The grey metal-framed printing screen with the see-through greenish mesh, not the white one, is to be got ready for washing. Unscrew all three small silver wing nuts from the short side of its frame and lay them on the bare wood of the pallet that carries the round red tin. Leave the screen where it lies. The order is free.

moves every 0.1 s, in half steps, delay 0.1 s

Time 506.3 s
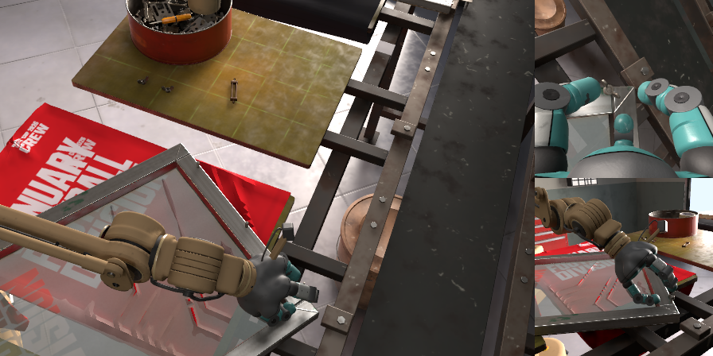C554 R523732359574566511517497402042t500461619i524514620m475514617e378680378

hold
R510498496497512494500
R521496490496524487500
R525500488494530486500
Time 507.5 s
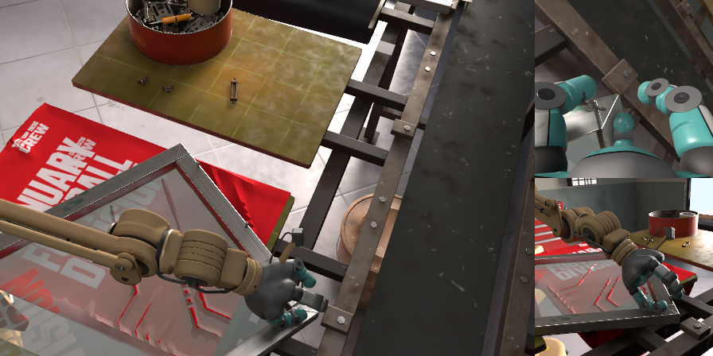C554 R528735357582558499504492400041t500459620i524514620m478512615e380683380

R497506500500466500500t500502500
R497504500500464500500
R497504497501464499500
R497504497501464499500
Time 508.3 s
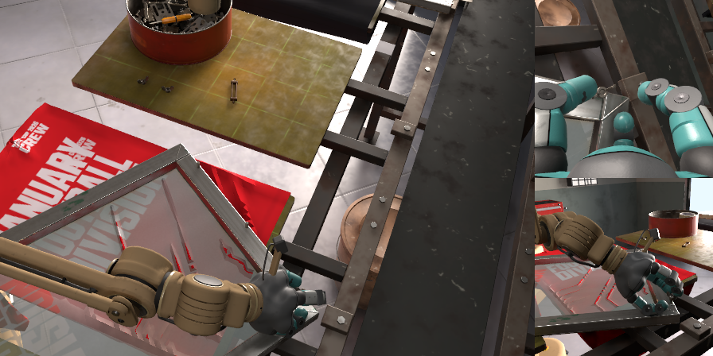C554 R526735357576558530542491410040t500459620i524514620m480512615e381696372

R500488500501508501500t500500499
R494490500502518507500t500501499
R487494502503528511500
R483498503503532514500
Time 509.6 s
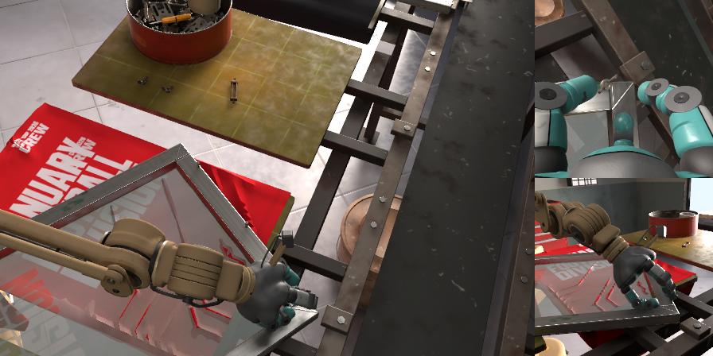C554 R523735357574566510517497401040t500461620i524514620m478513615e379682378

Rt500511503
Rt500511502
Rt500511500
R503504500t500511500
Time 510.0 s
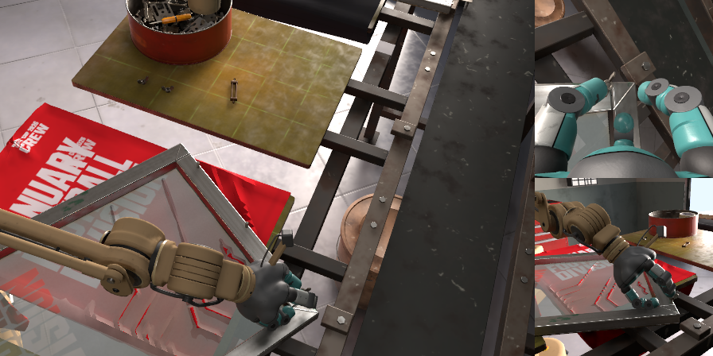C554 R523735358574566510517497401033t500472624i524514620m478513615e378682378

Rt500511499
Rt500511498
Rt500519491
Rt500524485
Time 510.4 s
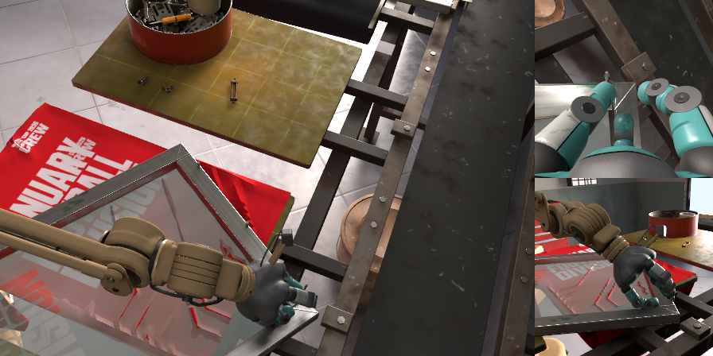C554 R523735358574566511517497401026t500483623i524514620m478513615e378682378

Rt500516490
Rt500502497
R503502497t500493502
R503492497t500490505
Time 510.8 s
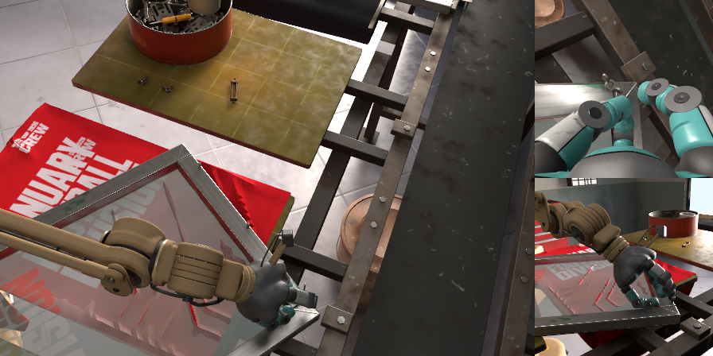C554 R523735358574566510517497401017t500495615i524514620m479512615e379682378

R501482499t500492505
R500484500t500494504
hold
R500498500
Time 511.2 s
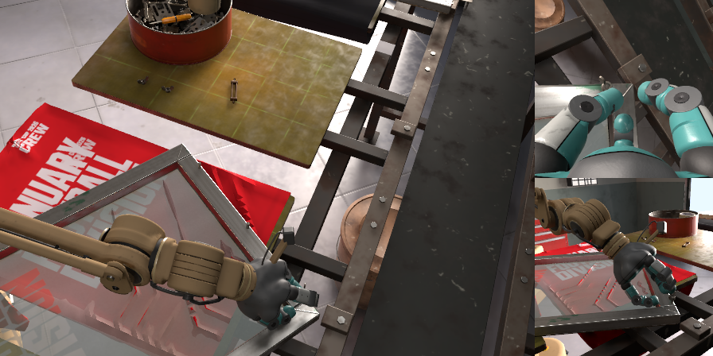C554 R523732357574566511517497401025t500487619i524514620m475514617e378681378

hold
Rt500494501
Rt500489501
Rt500489501
Rt500489500
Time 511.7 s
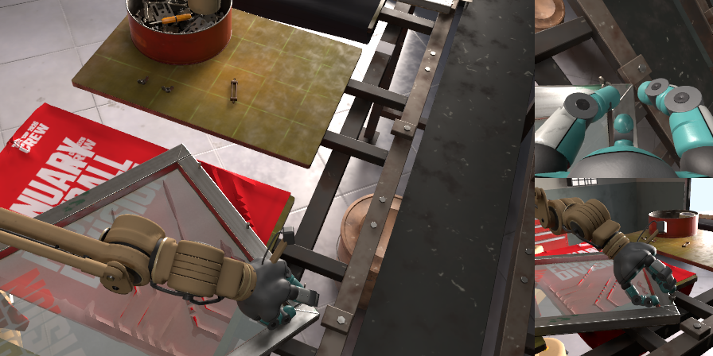C554 R523732357574566511517497401030t500480620i524514620m475514617e378681378

Rt500489498
Rt500487499
Rt500487500
Rt500491500
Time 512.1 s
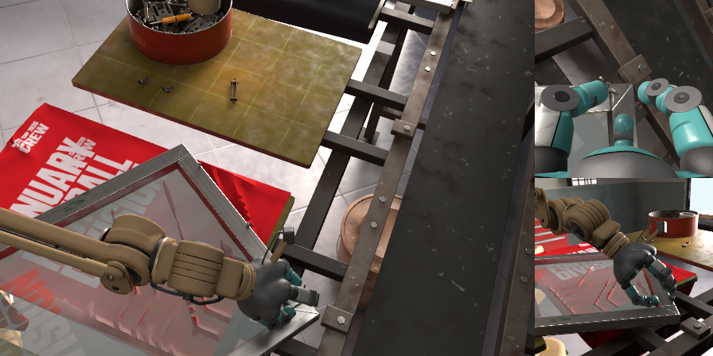C554 R523732357574566511517497401037t500469619i524514620m475514617e378681378

hold
hold
hold
hold
R511498497498512493500
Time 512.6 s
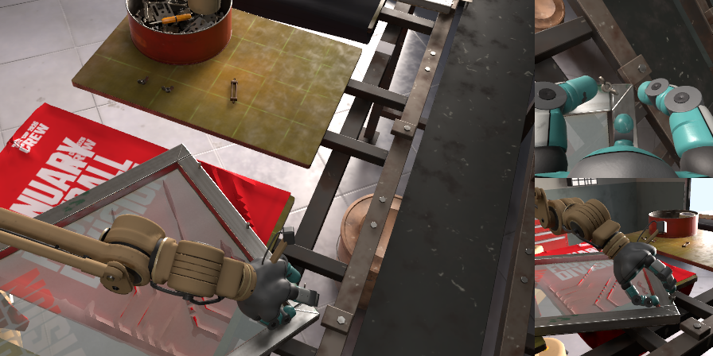C554 R523732357574566511517497401043t500460619i524514620m475514617e378681378

R523496494497524486500
R527498495494530483500
R524502495494528483500
R514510497494518489500
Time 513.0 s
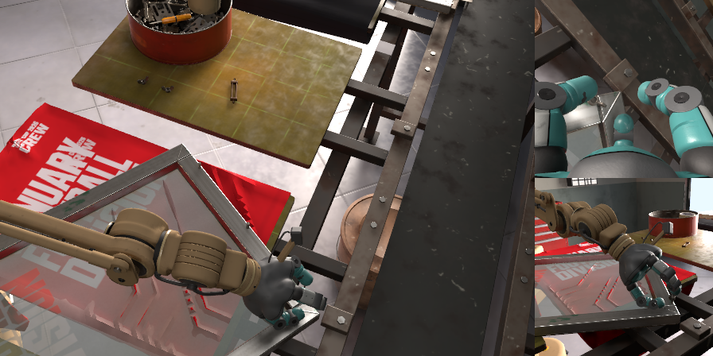C554 R528732356581558494498493400043t500460619i524514620m475514617e379682381

R506516500
R501514501
R499510501500498500500
R499510501501486501500
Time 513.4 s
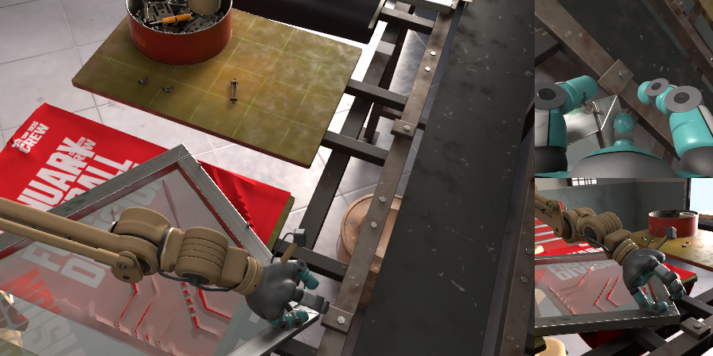C554 R529734356582556491495492400042t500460619i524514620m477513616e380683382

R499508501501474501500t500500501
R497506500501468499500
R497506500501464499500
R497506500500464500500
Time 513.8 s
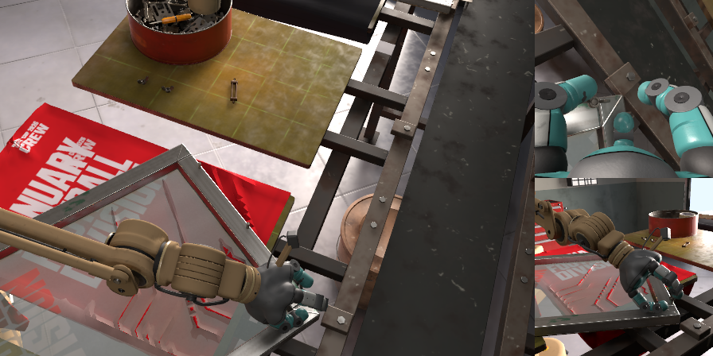C554 R528735356582557506512492401041t500459620i524514620m479512615e380684379

R497506497501464499500t500501499
R497504497501464499500t500502499
R497504497501466499500t500502498
R499504499501478499500t500502498
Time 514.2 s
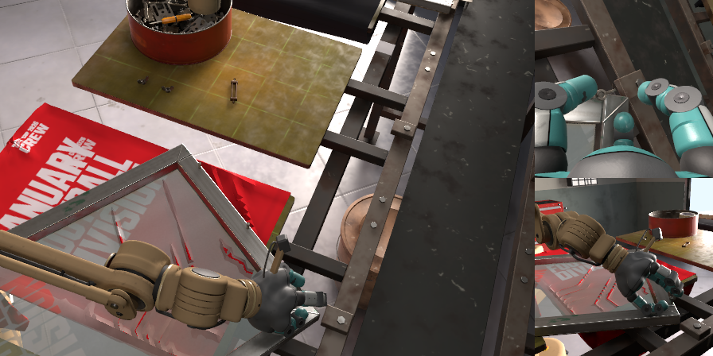C554 R527735357577557528539492408040t500460620i524514620m479512615e381695373

R499502499t500502498
R501496499501500499500
R501490499501508499500t500501500
R494490500503518506500t500500501
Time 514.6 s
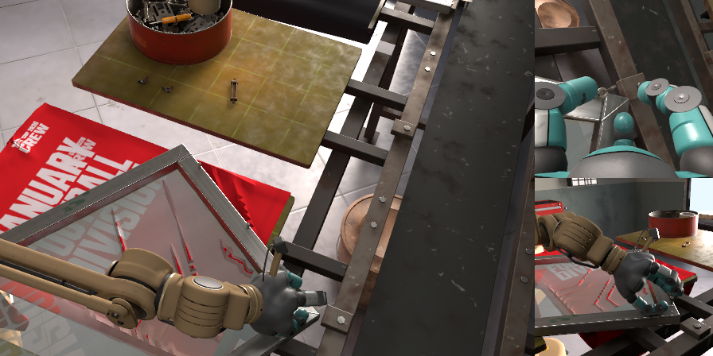C554 R527734356577557529540492409041t500461618i524514620m477513616e381695372

R486494503502528513500t500499502
R482498505503534517500t500499503
R483500503503532517500t500499501
R490506502500520511500
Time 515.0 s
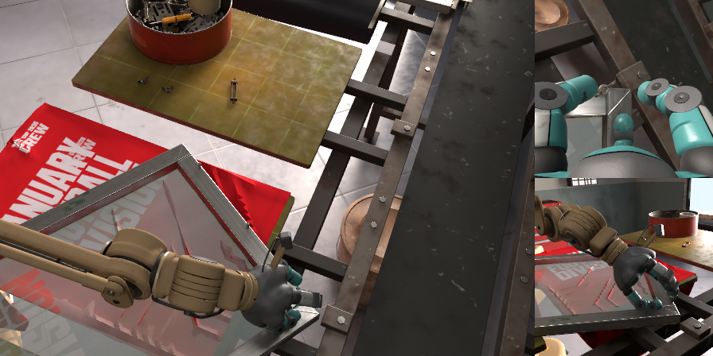C554 R524734357575564514520498402043t500459621i524514620m475514617e379683377

R497512500t500500499
R500510500
hold
hold
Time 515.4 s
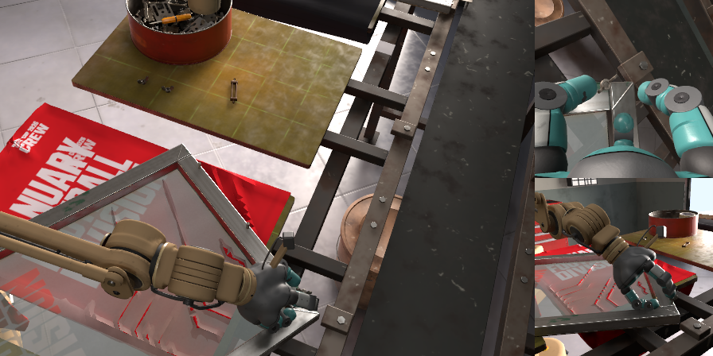C554 R523735357574566510516497401041t500460620i524514620m478513615e379683377

R501504501503500500500
hold
hold
Rt500509500
Rt500511503
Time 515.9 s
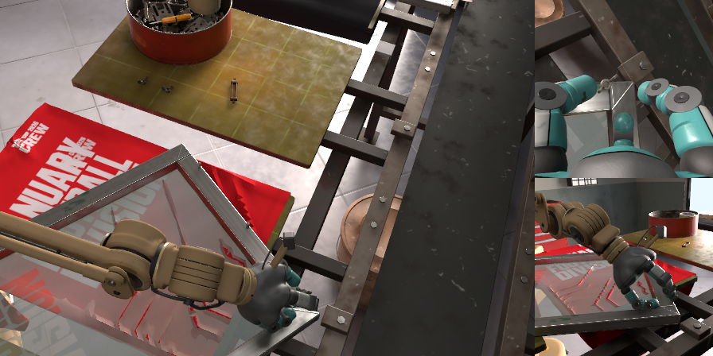C554 R523735357574566511516498401040t500461620i524514620m478513615e379683377

Rt500511503
R501504501t500511502
Rt500511501
Rt500511500
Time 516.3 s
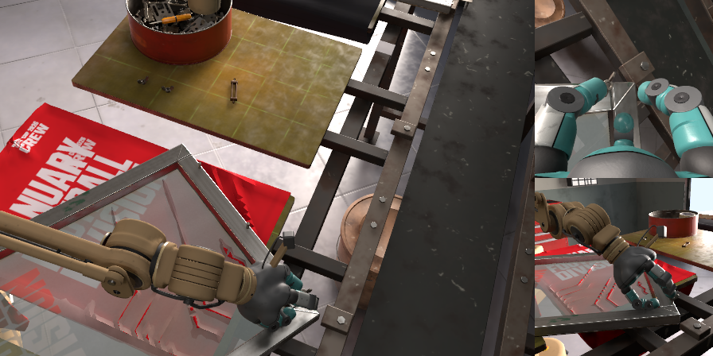C554 R523735357574566511516498401033t500472624i524514620m478513615e379683378

Rt500511499
Rt500512497
Rt500519492
Rt500525484
